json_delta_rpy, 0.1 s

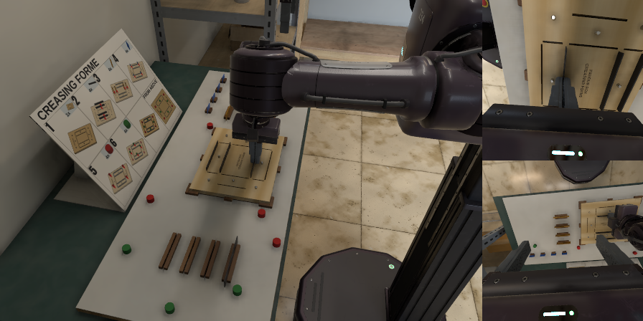R 393 -209 338, 0 0 -100, 0 100 0, 110. L 428 -3 48, 0 0 -100, 100 0 0, 1. Base. Camera 295 738 733, 16 -72 -68, -98 -22 0

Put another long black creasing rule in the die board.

{"left": {"position": {"x": 0.0, "y": 0.0, "z": -2.2}, "grip": 0.00}}
